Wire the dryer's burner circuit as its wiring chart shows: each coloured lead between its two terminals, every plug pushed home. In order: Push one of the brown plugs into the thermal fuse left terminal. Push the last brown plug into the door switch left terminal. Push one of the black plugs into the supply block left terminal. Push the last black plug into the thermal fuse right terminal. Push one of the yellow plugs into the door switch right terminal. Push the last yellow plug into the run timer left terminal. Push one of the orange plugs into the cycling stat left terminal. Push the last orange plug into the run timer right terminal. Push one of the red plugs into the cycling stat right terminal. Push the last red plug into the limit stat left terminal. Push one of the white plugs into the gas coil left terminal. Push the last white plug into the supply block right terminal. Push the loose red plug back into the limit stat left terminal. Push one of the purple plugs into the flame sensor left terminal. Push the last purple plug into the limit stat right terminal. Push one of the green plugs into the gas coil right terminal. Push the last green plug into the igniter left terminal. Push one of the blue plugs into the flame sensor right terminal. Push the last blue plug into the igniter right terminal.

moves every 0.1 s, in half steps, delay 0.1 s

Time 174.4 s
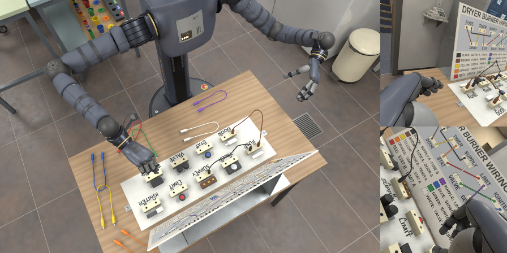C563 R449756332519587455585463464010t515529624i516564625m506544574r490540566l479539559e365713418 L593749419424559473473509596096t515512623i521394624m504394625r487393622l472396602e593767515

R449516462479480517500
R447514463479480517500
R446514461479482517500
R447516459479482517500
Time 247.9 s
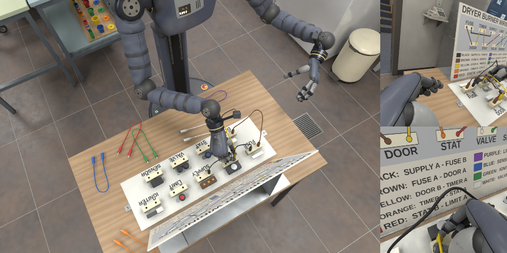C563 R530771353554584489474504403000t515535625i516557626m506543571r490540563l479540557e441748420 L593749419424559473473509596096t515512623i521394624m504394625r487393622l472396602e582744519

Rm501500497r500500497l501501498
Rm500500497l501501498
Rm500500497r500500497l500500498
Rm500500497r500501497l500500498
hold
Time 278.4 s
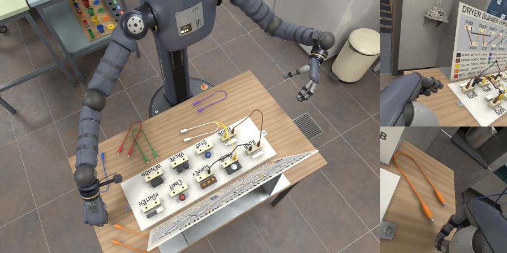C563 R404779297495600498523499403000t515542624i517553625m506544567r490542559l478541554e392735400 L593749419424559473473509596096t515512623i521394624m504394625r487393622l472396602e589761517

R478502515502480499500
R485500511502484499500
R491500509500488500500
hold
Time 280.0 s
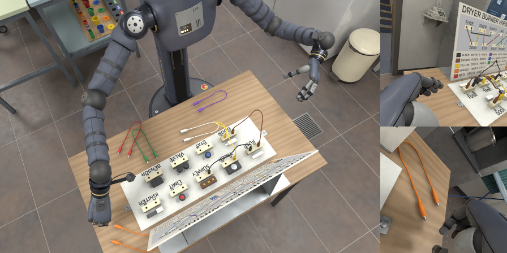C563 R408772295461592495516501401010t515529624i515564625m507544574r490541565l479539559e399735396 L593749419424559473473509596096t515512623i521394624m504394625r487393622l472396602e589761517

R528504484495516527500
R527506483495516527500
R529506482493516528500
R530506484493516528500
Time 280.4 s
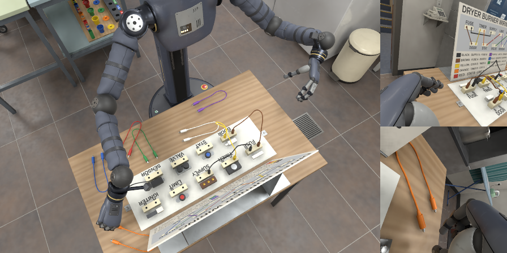C563 R413773291444583497504498400010t515529624i515564626m507544574r490540566l479539560e411735391 L593749419424559473473509596096t515512623i521394624m504394625r487393622l472396602e589761517

R531508485494514525500
R526510485495512522500
R518512491496508515500
R511514495497504508500
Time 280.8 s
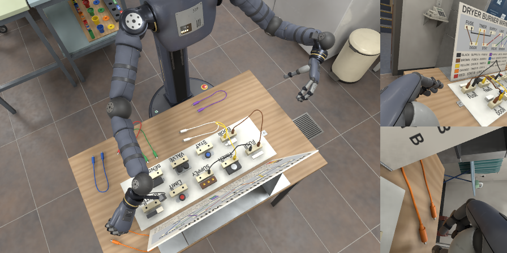C563 R419774288430572500494494400010t515529624i515564626m507544574r490540566l479539560e425734387 L593749419424559473473509596096t515512623i521394624m504394625r487393622l472396602e589761517

R504512500498502505500
R503508501
hold
hold
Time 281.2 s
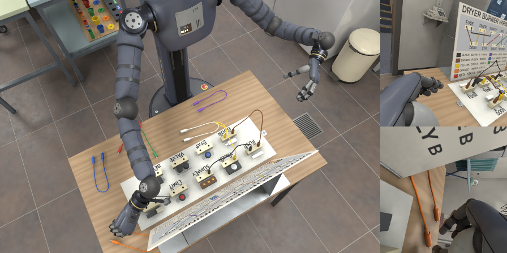C563 R419776288428569500493493400010t515529624i515564626m507544574r490540566l479539560e428734387 L593749419424559473473509596096t515512623i521394624m504394625r487393622l472396602e589761517

R500500500500502500500
hold
R502500499500500500500
hold
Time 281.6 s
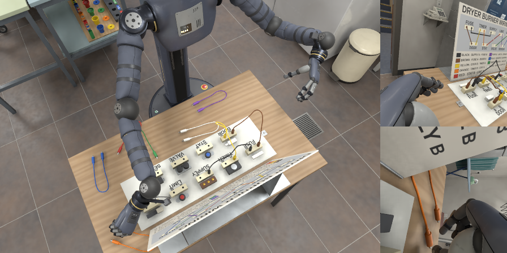C563 R420777288428569501492493401010t515529624i515564626m507544574r490540566l479539560e429734387 L593749419424559473473509596096t515512623i521394624m504394625r487393622l472396602e589761517

R500506500
R500514500
R502518499
R502518499
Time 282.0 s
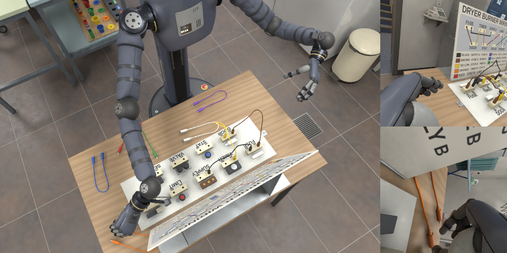C563 R420779288428569501492493401010t515529624i515564626m507544574r490540566l479539560e430734387 L593749420424559473473509596096t515512623i521394624m504394625r487393622l472396602e589761517

R501516502
R501514502
hold
Rt502499501
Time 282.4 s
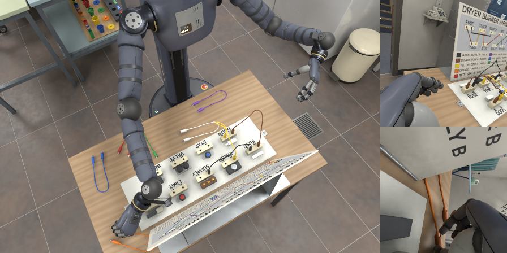C563 R420781288428569501492493401009t513530624i515564626m507544574r490540566l479539560e432734387 L594749420424559473473509596096t515512623i521394624m504394625r487393622l472396602e589761517

hold
Rt503498501
R498506501t503503500i500496500
Rt502505500i500495500
Ri500495500
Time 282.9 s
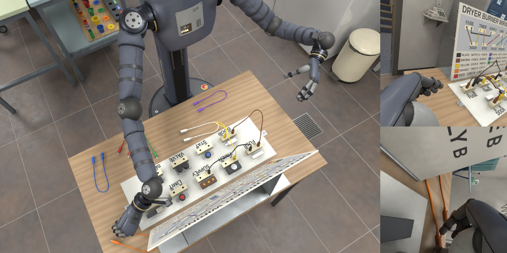C563 R420781288428569501492493401007t513531624i515562626m507544574r490540566l479539560e432734387 L594749420424559473473509596096t515512623i521394624m504394625r487393622l472396602e589761517

Rt502505500i500494500
Rt503505500i501494500
Rt503505500i501493500
Rt503504499i501495498
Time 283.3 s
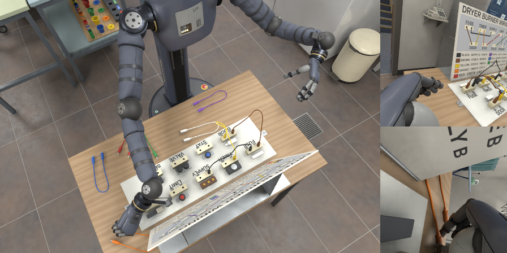C563 R420781288428569500492493401002t513534625i516558627m507544574r490540566l479539560e432734387 L594749420424559473473509596096t515512623i521394624m504394625r487393622l472396602e589761517

Rt503508497i502491496m500500498r500500498l500500498
Rt503510497i502490496m500500497r500500497l501500497
Rt503510497m500500497
Rm500500497r500500497l501501497
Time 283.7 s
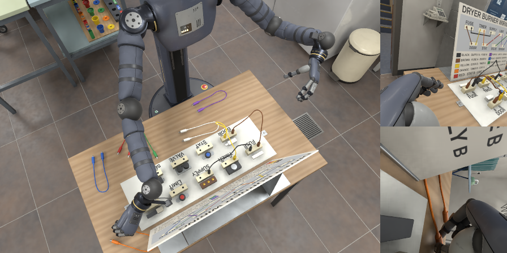C563 R420781288428569500492493401000t513535624i516557626m507544571r490540563l479539557e431734387 L593749420424559473473509596096t515512623i521394624m504394625r487393622l472396602e589761517

Rm500500497r500500497
hold
Rm500500497r500500497l500500498
hold
R498504501m500500497r500501497l500500498
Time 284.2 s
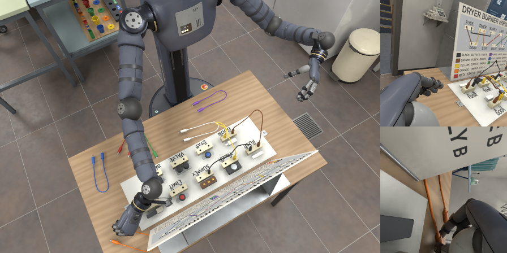C563 R420781288428569500492493401000t513535624i516557626m507544567r490540560l479540554e431734387 L593749420424559473473509596096t515512623i521394624m504394625r487393622l472396602e589761517

R496500500
R496494500m500500497l500501498
R496488502t501508498i501492497r499501499
R496484502t501505499i501494498m500501499r499502499
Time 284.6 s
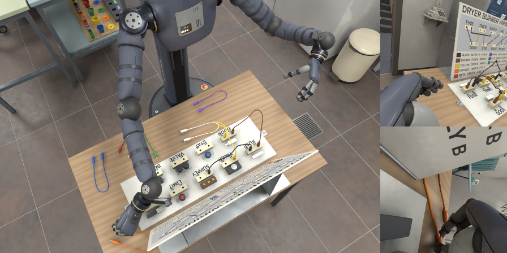C563 R420780288428569501492493401000t514535624i516557626m507544564r490541557l479540552e430735387 L593749419424559473473509596096t515512623i521394624m504394625r487393622l472396602e589761517

R496482502i500495499m500500502r500501501l500500501
R497484499m500500503r500500502l500500502
R499490498r500499503
hold
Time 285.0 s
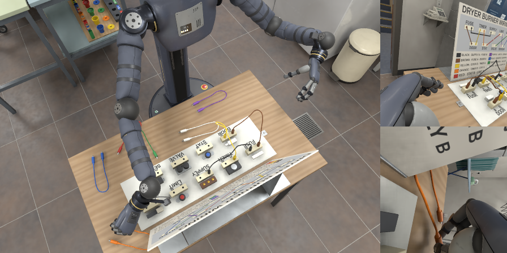C563 R419777288428569501492493401001t513534625i516557626m507544566r490542559l478541553e429734387 L593749420424559473473509596096t515512623i521394624m504394625r487393622l472396602e589761517

hold
Ri501495498m500500501l501499501
hold
R495496504499500494500
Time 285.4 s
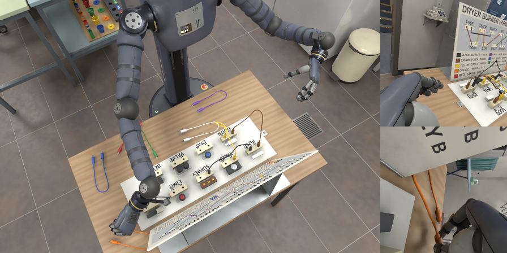C563 R419777288428569501492493401001t513534625i516557626m507544567r490541560l479540554e429734387 L593749419424559473473509596096t515512623i521394624m504394625r487393622l472396602e589761517

R492492511499500485500
R485488516500498476500e435508513
R481484520499498470500
R479482521497498466500
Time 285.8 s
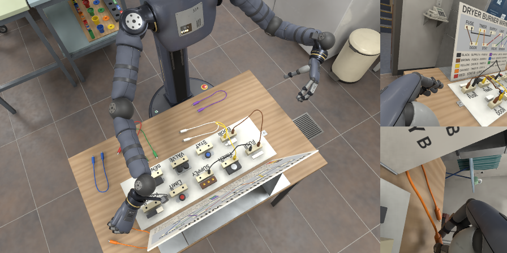C563 R417775290437578500493493401001t513534625i516557626m507544567r490541560l479540554e417736390 L593749419424559473473509596096t515512623i521394624m504394625r487393622l472396602e589761517

R482480522499498465500t501507498i501494498
R482482522499500465500t501508498i501493498l500501500
R482482522499500465500t501509498m500500499r500501499l500501499
R479482521499498465500t501508498m500500498r500501498
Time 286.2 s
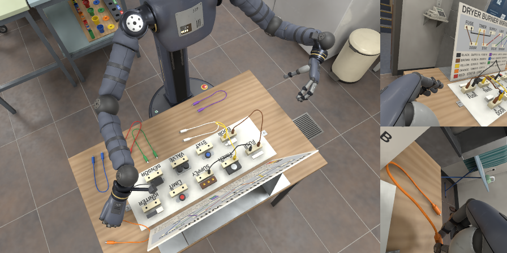C563 R414772295462592497491494401001t513535625i516557626m507544567r490541560l479541554e403737395 L593749419424559473473509596096t515512623i521394624m504394625r487393622l472396602e590761517

R479480521497498466500t501505498i501495498m500500499r500500499
R482482527498498468500
R485486534500498467500m500499501r500500501l500500501
R487488542499498465500r500500501
